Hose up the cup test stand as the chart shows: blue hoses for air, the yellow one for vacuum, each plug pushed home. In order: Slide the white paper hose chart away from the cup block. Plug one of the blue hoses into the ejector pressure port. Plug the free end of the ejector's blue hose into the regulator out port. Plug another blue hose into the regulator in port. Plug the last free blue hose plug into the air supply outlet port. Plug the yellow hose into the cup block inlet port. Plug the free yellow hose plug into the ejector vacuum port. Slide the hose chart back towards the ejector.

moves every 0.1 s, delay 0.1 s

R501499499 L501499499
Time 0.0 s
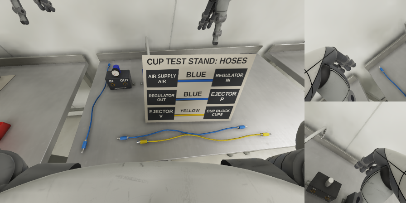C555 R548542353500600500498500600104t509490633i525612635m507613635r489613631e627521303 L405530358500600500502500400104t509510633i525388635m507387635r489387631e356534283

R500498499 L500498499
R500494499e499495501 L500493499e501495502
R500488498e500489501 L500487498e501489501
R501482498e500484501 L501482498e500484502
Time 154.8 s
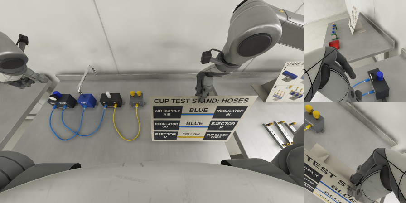C555 R548585311501589454498546589000t517541634i525554636m506554634r488553631e634538300 L367587335496594535599500512015t516471622i518428624m507453580r489457571e351514251

Rt505547470 B500513500
Rt505547470m500494497r500492496 B500526500
Rt505547470r499493496 B500538500
Rt505547470 B500548500
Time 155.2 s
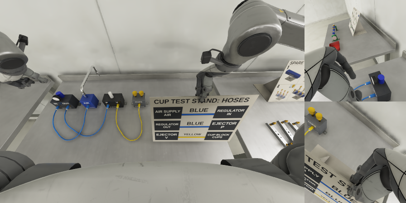C555 R547586311501589454497546589000t517541634i525554636m506554634r489552631e633538300 L367586334495594535599501512015t516471622i518428624m507453580r489457571e351514251

Rt505547470 B500554500
Rt505547470r501492496 B500557500
Rt504547470i492469481 B499556500
Rt504547470 B499551500
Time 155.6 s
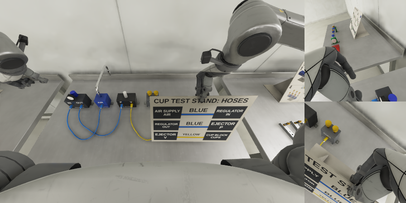C555 R548585311501589454498546589000t517541634i525554636m506554634r488553631e638538300 L368587335496594535599500512015t516471622i518428624m507453580r489457571e355514251

Rt504547470 B500544500
Rt504547470 B500533500
Rt504547470 B500520500
Rt504547470m500495497
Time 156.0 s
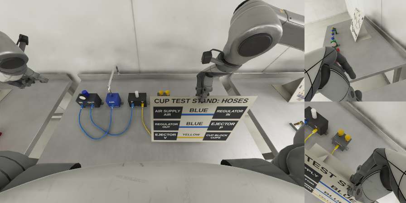C555 R549585311502589454498546589000t517541634i525554636m506554634r489553631e637538299 L368587335497594535599499512015t516471622i518428624m507453580r489457571e354514251

Rt504547470m500495498
Rt504547470
Rt504547471
Rt504547471i492468481
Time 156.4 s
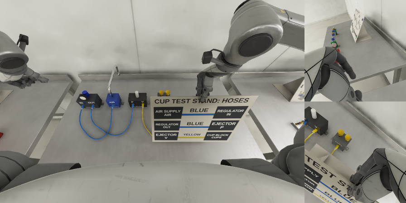C555 R548586311501589454498546589000t517541634i525554636m507554634r489553631e633538299 L368586335496594535599500512015t516471622i518428624m507453580r489457571e350514251

Rt504547471
Rt504547471r500491495
Rt504547471
Rt504547471
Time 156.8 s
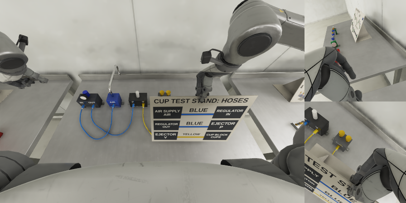C555 R548585311501589454498546589000t517541634i525554636m507554634r488553631e635538300 L368587335496594535599500512015t516471622i518428624m507453580r489457571e352514251

Rt503547471
R496499499t503547471
R483498500t503547470
R470498501t503547470i492468480
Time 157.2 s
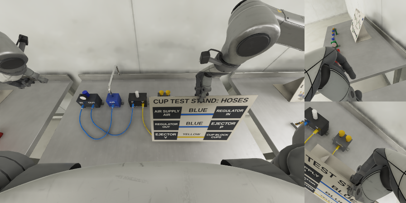C555 R546585311501589454498546589000t517541634i525554636m507554634r488552631e633538301 L367586335496594535599500512015t516471622i518428624m507453580r489457571e351514251

R462498502t503547470m500496498
R459498501t503547470
R459498500500501500500t503547470
R459498500t503547470
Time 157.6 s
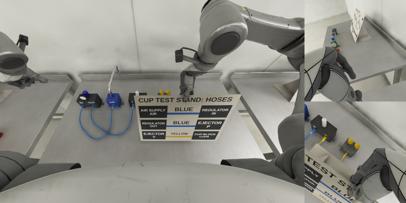C555 R530585312502589453498547588000t517541634i525554636m507554634r488552630e618540317 L367587334496594535599500512015t516471622i518428624m507453580r489457571e351514250

R459498500t503547470e457491526
R460498501t503547470e459482520
R460498501t503547471e459488518
R460498502500501501500t503547471e458497517
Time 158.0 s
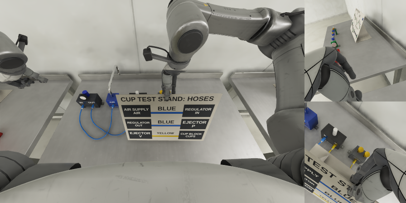C555 R511585313502589453499547589000t517541634i525554636m507554634r488552630e598536329 L368586334496594535599500512015t516471622i518428624m507453580r489457571e351514250

R460498502t503547470e457498514
R460498502t503547471m499496499
R460498501t503547471
R460498501t502547470
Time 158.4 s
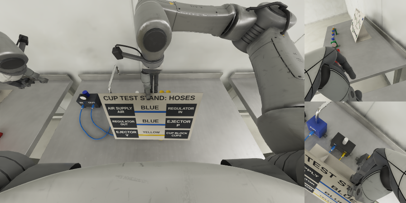C555 R493585314501588453499547588000t517541634i525554636m507554634r488552630e579534335 L368587334496594535599500512015t516471622i518428624m507453580r489457571e352514250

R461498501t502547471i491468480m500496498
R464500501t502547471
R474505501501501501500t502547471
R485508500502501501500t502547471i491468480
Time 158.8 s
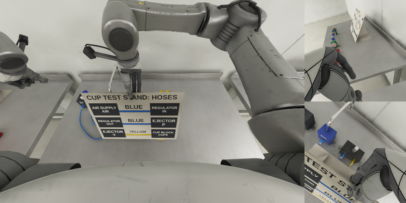C555 R476585315501588453499547588000t517541634i525554636m507555635r488553631e561533338 L368587334496594535599500512015t516471622i518428624m507453580r489457571e352514251

R495505500t502547471
Rt502547471
Rt502547471
Rt502547471
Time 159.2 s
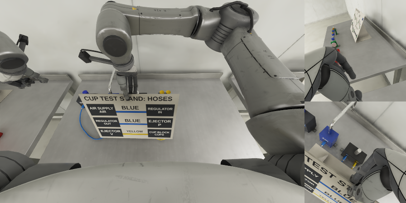C555 R473588315500589455500545589000t517541634i525554636m507555635r488553631e557534338 L368586334496594535599500512015t516471622i518428624m507453580r489457571e352514251

R501501499t502547471
R500508498502500500500t502547471
R501514498503500500500t502547471
R501516499503500500500t502547471
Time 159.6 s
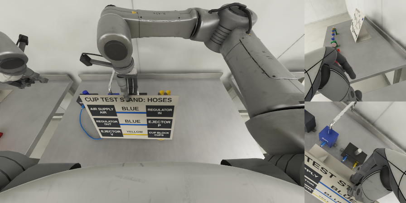C555 R473590315500590457500543590000t517541634i525554636m507555635r488553631e557535338 L368587334496594535599500512015t516471622i518428624m507453580r489457571e352514250

R501517499503500501500t502547471
R502517498503500500500t501547471i491467480
R502514498503500500500t501547471r501491495
R501507498t501547471
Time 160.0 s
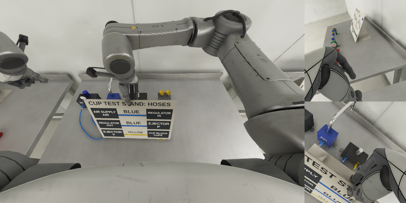C555 R473598315500592461500539592000t517541634i525554635m507555635r488553631e556539338 L368586334496594535599500512015t516471622i518428624m507453580r489457571e352514250

Rt501547471i491468480
Rt501547471m499497499
Rt501548471
Rt499534484i494478489m500498499r501494497
Rt499509498i499495498m500499500r500499499
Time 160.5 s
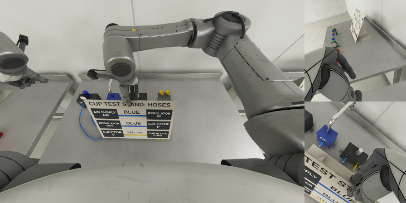C555 R473599316500592462500538592000t517541634i525553635m506554635r488553630e556539339 L368587335496594535599500512015t516471622i518428624m507453580r489457571e351514251

Rt500499500i500501500m501500500r500501500
Rm500501500
R500502498t500501499i500501500m500502500r500502500
Rt500501499i500501500m500502500
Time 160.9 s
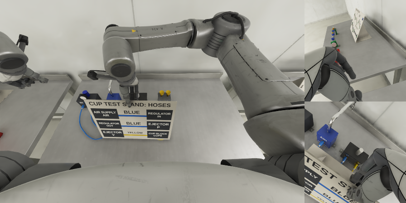C555 R473600315500592461500539592001t516537635i525555636m507555635r488554630e556539338 L368587334496594535599500512015t516471622i518428624m507453580r489457571e352514251

Rt500498499i500504500m500504500r500504500
Rt499496499i500512500m500508500r500510501
Rt499492500i500513500m500511501r500511501
Rt499492500i500513500m500512501r500512500
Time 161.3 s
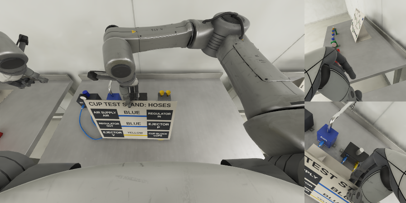C555 R473600315500592461500539592012t516534634i525562635m507562635r488561631e556539338 L368586334496594535599500512015t516471622i518428624m507453580r489457571e352514251

Rt499491500i500510500m500511500r500512500
R501499499t499491500i500510500m500511500r500513500
Rt499493500i500508500m500509500r500510501
hold
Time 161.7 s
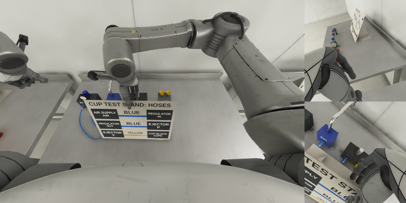C555 R473600315500592461500539592037t514523634i525577635m507577635r488577631e556539338 L368587334496594535599500512015t516471622i518428624m507453580r489457571e352514251

Rt500499500
hold
R501496500
R501487502501500500500
R502478504502500500500
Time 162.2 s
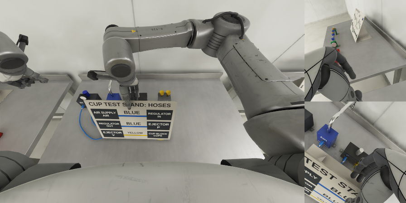C555 R473599316500592461500539592043t514521634i525580635m507580635r488581632e556539338 L368587334496594535599500512015t516471622i518428624m507453580r489457571e352514251

R502475505503500500500
R502475505
R501474505502500500500
R501472504502500500500
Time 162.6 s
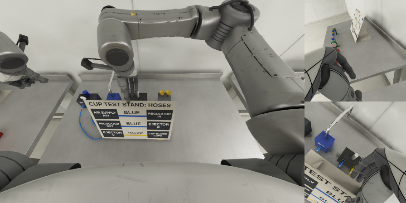C555 R473589318500593464500536593043t514521634i525580635m507580635r488581632e557532338 L368587334496594535599500512015t516471622i518428624m507453580r489457571e352514251

R502466498
R502461489e499467492
R502456479e497459489
R502457474e495462488
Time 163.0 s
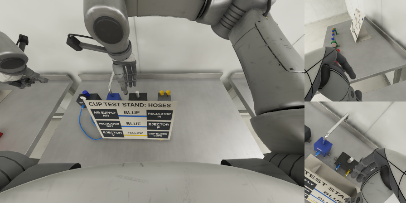C555 R474575318500594466500534594043t514521634i525580635m507580635r488581632e557521335 L368586334496594535599500512015t516471622i518428624m507453580r489457571e352514250

R502465476e497467488
R501476483e498472488
R501487492
hold
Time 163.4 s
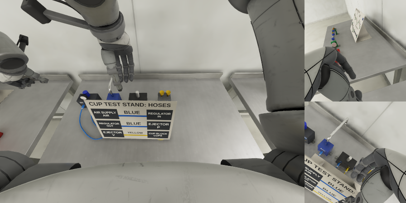C555 R474560309500594467500533594043t514521634i525580635m507580635r488581632e556505330 L368587335496594535599500512015t516471622i518428624m507453580r489457571e352514251

R502500500
hold
hold
hold
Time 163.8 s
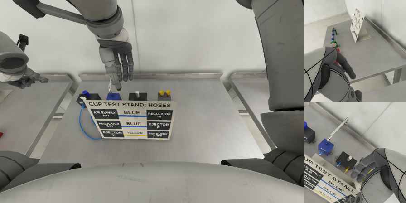C555 R474559308500594466500534594043t514521634i525580635m507580635r488581632e556504329 L368587334496594535599500512015t516471622i518428624m507453580r489457571e352514251

R501499497
hold
hold
hold
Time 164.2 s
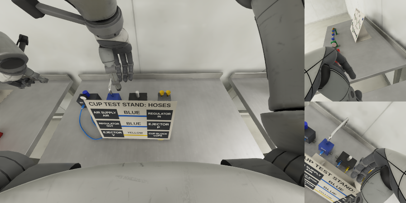C555 R474559308500594466500534594043t514521634i525580635m507580635r488581632e556504329 L368587334496594535599500512015t516471622i518428624m507453580r489457571e352514251

hold
hold
hold
hold
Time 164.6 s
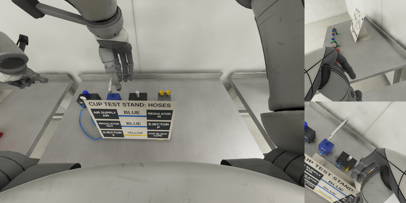C555 R474559308500594466500534594043t514521634i525580635m507580635r488581632e556504329 L368587334496594535599500512015t516471622i518428624m507453580r489457571e352514251

hold
hold
hold
hold
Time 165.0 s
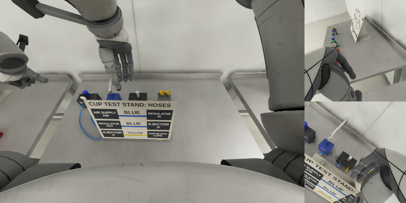C555 R474559308500594466500534594043t514521634i525580635m507580635r488581632e556504329 L368587334496594535599500512015t516471622i518428624m507453580r489457571e352514251

done
